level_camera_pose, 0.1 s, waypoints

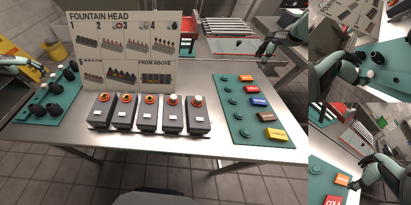R 416 288 418, 0 100 0, 35 0 94, 59, tips 13 3 105, 18 75 105, 4 75 105. L -507 323 378, 0 100 0, -73 0 -68, 43, tips 13 -11 105, 18 -67 105, 3 -67 105. Base. Head 5 37. Camera 404, -2 81 59, 100 3 0
R604572354500600500535500594059t500500500i500500500m500500500 L373581345500600500427500432043t500500500i500500500m500500500 B500500500 E500500

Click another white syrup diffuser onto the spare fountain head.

R604572354500600500534500594059m499500500 L374586345500600500427500432043 B501499500 E497500
